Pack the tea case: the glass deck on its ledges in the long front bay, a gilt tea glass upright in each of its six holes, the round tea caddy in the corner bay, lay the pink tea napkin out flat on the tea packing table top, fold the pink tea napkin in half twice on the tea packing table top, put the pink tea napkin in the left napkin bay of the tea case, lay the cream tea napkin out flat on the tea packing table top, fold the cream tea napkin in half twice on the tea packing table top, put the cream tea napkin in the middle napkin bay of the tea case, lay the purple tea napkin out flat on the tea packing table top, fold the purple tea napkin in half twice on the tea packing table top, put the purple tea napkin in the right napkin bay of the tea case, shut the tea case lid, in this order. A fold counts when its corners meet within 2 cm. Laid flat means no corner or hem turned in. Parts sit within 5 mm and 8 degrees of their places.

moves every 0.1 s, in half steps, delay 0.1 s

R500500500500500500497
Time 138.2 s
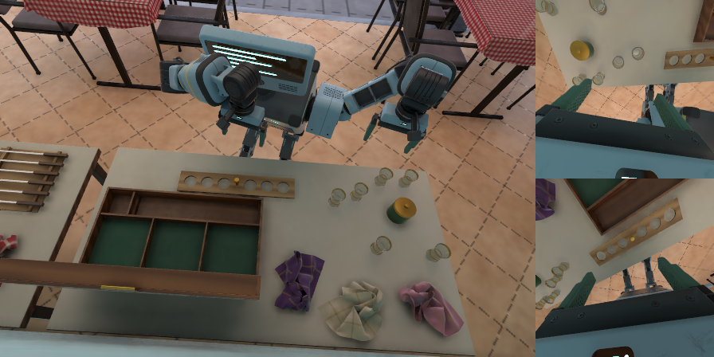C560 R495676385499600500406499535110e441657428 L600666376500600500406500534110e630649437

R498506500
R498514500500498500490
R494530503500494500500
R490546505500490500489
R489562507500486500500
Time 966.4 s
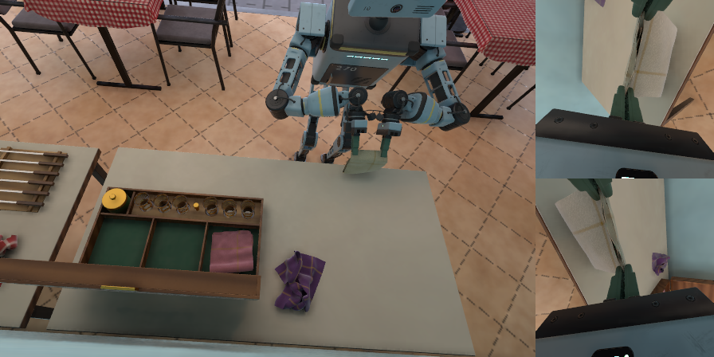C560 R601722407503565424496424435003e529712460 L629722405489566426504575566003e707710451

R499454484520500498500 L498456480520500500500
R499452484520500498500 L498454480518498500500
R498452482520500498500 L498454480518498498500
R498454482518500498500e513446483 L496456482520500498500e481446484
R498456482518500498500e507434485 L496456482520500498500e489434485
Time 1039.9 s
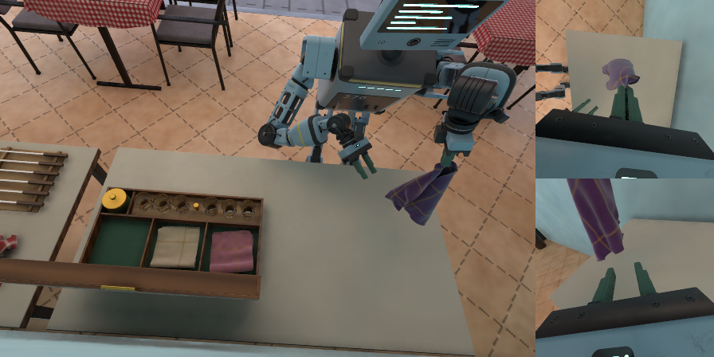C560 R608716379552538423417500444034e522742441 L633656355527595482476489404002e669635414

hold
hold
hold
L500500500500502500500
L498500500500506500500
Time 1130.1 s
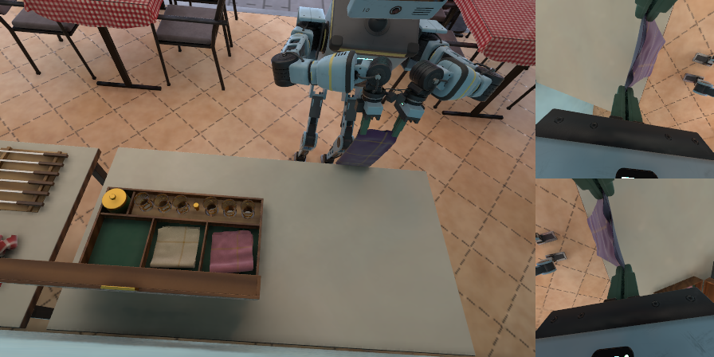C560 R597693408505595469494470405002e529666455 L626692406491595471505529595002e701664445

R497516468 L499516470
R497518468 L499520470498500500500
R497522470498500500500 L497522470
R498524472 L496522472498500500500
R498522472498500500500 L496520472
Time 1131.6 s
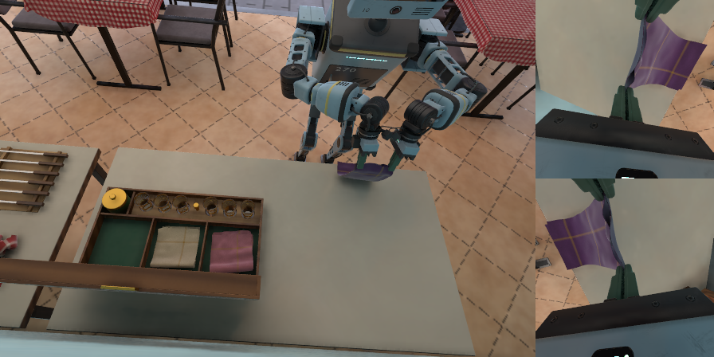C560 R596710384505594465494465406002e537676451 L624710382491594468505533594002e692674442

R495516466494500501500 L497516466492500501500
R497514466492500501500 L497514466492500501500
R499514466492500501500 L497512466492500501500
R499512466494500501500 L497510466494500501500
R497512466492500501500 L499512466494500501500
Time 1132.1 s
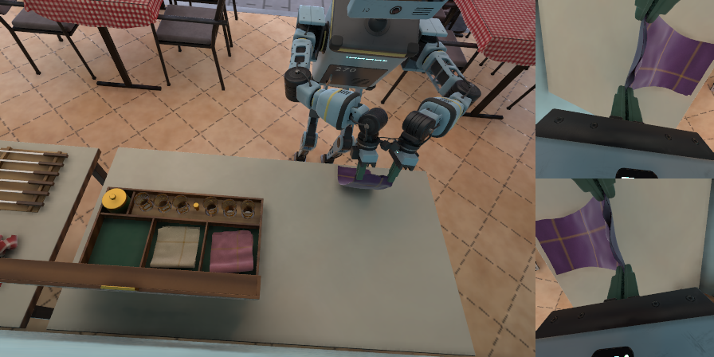C560 R596715373505591460494460409002e542679450 L624714371491592462505539592002e687677441

R497512470492500501500 L497512470492500503500
R498510474 L498510474494500501500
R500506480496500500500 L500506480496500500500
R501504488 L499504488
L499502494498500500500
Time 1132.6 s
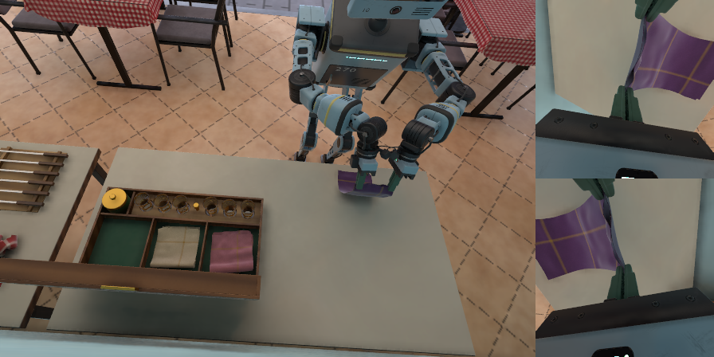C560 R595717367504589456494456411002e545680450 L623716365490590458505543590002e685679441

hold
hold
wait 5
R500504502 L500502502
R501508506 L501508506
R501516510502500500500 L501516510502500500500
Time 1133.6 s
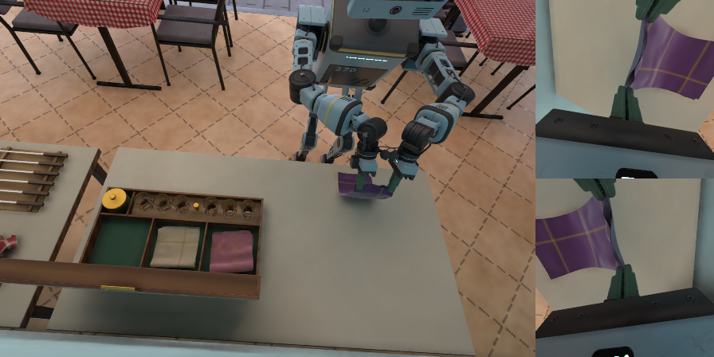C560 R595718367505589455494456411002e545681450 L623717365490590457504543590002e685679441

R501520514 L501522516504500500500
R502526520504500500500 L504526518504500500500
R500528522504500500500 L504528522504500500500
R500528524 L502528524
R500528526502500500500 L502528524
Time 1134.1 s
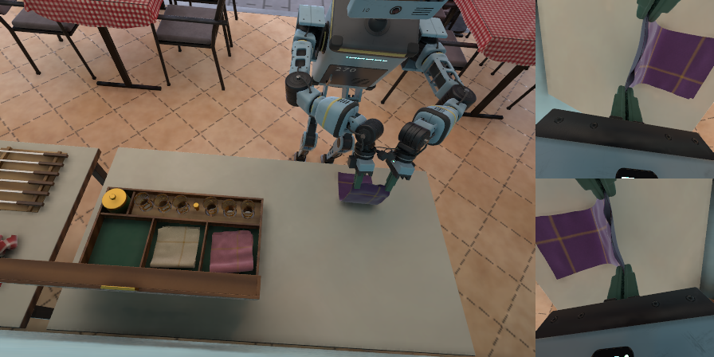C560 R596724372505590457494458410002e540684450 L624723370490591460504541591002e689683441

R502526526 L504526526e520508500
R502524528 L505526530e524506502
R502526528e482508504 L505524530
R502526528 L503526530502500500500
R502524528 L503526530
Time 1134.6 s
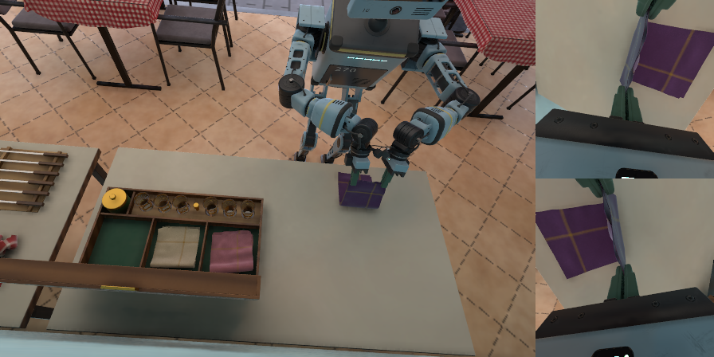C560 R596731380505591458494458409002e535688452 L625730378490591460504541591002e695686442

R501526530 L501526530
R503524530 L501522530
R503526530 L501522530
R503526530 L500524528
R500524528 L500526528
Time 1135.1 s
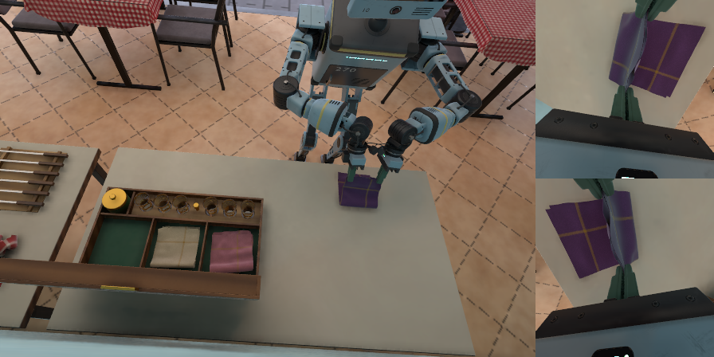C560 R597737387505591458494458409002e531691453 L625736385490591460504540591002e699689442

R502524526 L502526528
R504526528 L503526530
R502524526 L502526528
R500526526 L504526526
R502528526 L504528526498500500500
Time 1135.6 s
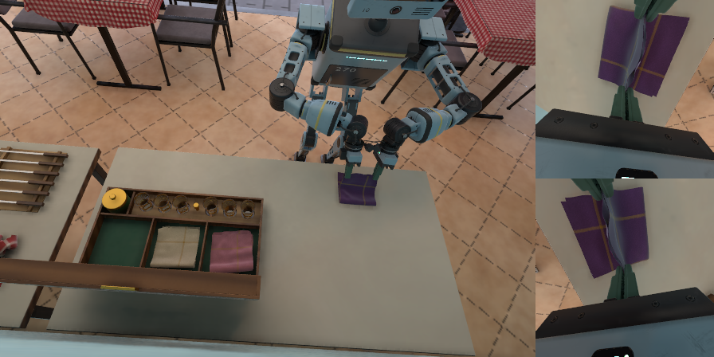C560 R597745395505591458494458409002e527696455 L625744394490591460504540592002e703694444

R504528526498500500500 L504528526
R502526526e490508505 L502528524498500500500
R502526524498500500500 L502528524498500500500e508510503
R502524522496500500500 L502526522498500500500e508508503
R502524520 L502522518498500500500
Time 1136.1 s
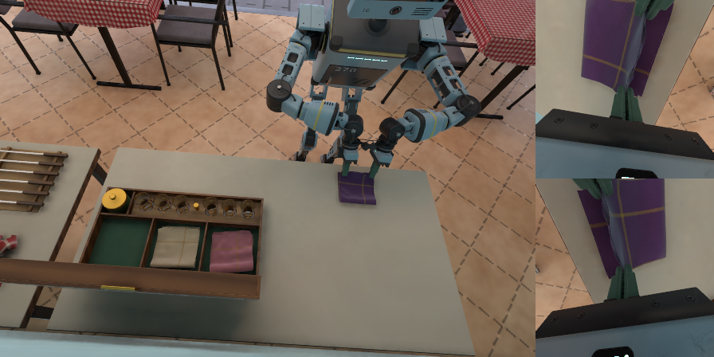C560 R598752402505590456494457410002e525700456 L626752401490590458504542591002e706697445

R501516514 L501516512498500500500
R503510508 L501510508
hold
hold
R500500500 L500500500
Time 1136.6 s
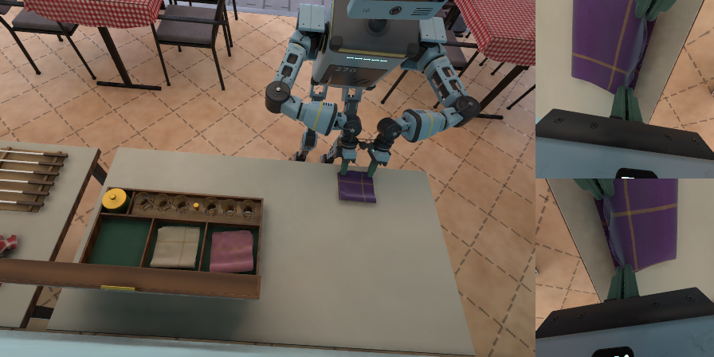C560 R598756405504589456494456410002e525701457 L626755403490590457504543590002e706699446

hold
R500500500498500500515 L500500500500500500514
R500500500498500500510 L500500500500500500510
R500500500500500500500
hold
R500500500500500500512 L500500500500500500512
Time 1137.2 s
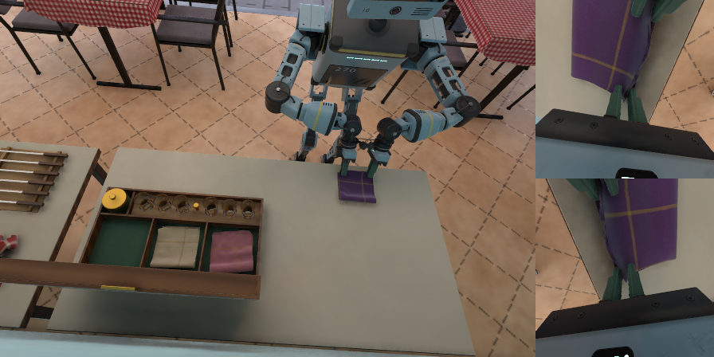C560 R598756405504589455494455411012e524701457 L626755403490590457504543590012e706699446

hold
hold
hold
R500500498500500500512 L500500500500500500512
hold
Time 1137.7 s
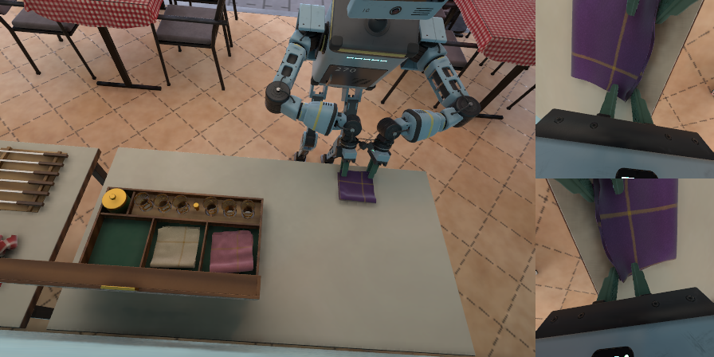C560 R598756405504589455494455411031e524701457 L626755403490590457504543590031e706699446

R500500500
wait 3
R500498500
R500492500 L498494500
R500486500 L498486500
R500474500 L498472498
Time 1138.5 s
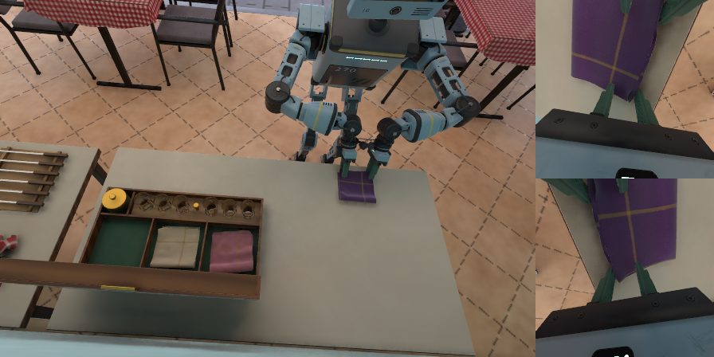C560 R598754405504589455494455411036e524701457 L626754403490590457504543590036e706698445

R498464500 L500462496
R498458502 L500458498
R500458502 L500458500
R502470500 L500468500
R500484500 L502482500
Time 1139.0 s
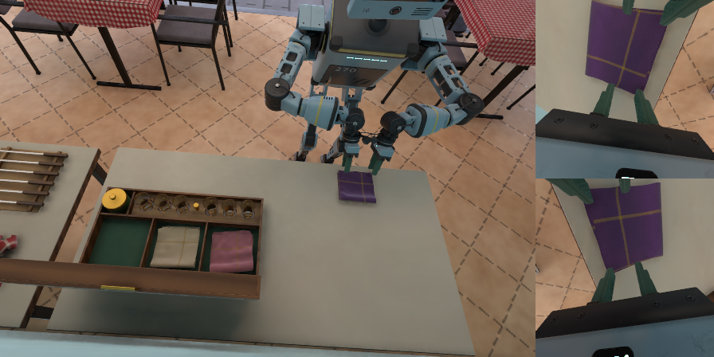C560 R598744405505589455494455411036e524696456 L626744403490590457504543590036e706693445

R500492500 L502494500
L500498500
hold
hold
R500502498502500500505 L500502498502500500505
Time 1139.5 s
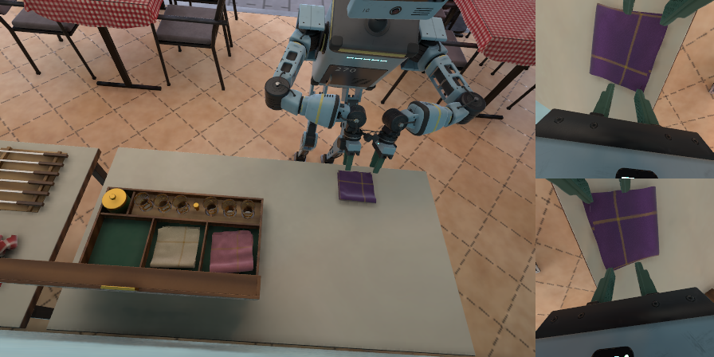C560 R598743405504589455494455411036e524695456 L626742403490590457504543590036e707693445

R499502494506500499510 L499502494504500500510
R499504488510500499500 L499504488510500499500
R498506482514500499510 L498506482514500499510
R500508478518500498500 L498508476518500500500
R500508476520500498509 L498508474520500500510
